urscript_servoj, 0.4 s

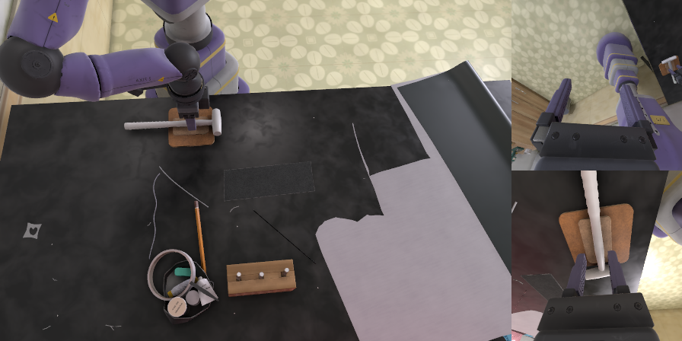R joints 53 69 -96 133 47 -71 28, 200 -193 44, -1 -1 -100, -70 71 0, 30. L joints -10 133 30 94 132 -95 23, 320 259 410, 0 0 -100, 0 -100 0, 68. Torso joints 359. Camera 548 -450 728, -22 34 -92, 77 64 5
servoj([0.9288, 1.2109, -1.6685, 2.3243, 0.8194, -1.2312, 0.4848]) # right
rq_move(143) # right
servoj([-0.1724, 2.3263, 0.5267, 1.6384, 2.3084, -1.6535, 0.4068]) # left
rq_move(0) # left
set_torso([0.359])

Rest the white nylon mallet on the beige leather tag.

servoj([0.9653, 1.2628, -1.6408, 2.3664, 0.8719, -1.2520, 0.4516]) # right
rq_move(117) # right
